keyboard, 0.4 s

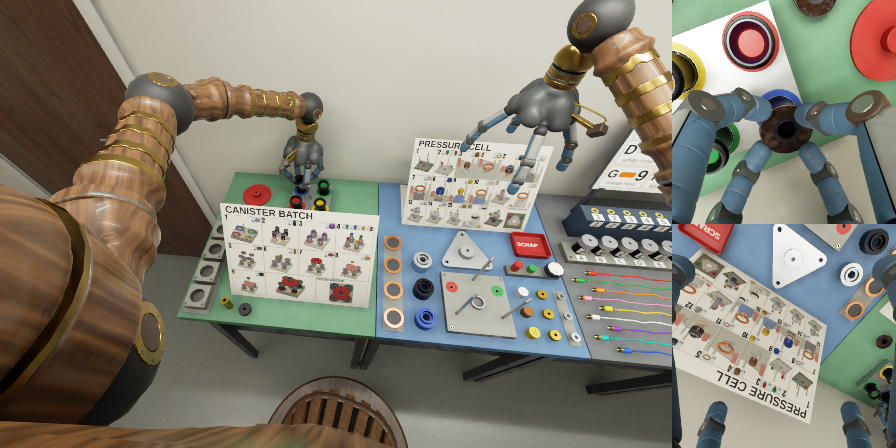R 423 484 538, 0 100 0, -95 0 31, 195, tips 0 -110 179, 109 0 179, 0 109 179, -109 0 179. L -130 782 745, -18 98 -6, -93 -19 -31, 38, tips 0 27 177, 31 2 179, 0 -31 177, -35 1 178. Base. Camera 1720, 0 82 57, 100 0 0

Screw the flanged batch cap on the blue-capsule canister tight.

L> a4 f8 s2 x16
